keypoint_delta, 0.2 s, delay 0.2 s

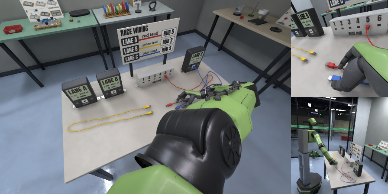R 227 651 459, -61 67 -41, -56 0 83, 20, tips 15 23 124, 15 71 125, 7 44 74, -10 41 66. Base. Head -54 52. Camera 685, 0 78 62, 100 0 0

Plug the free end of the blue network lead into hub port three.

R492515493509510504505510512t500500500i500500500m500500500r500500499 B500500500
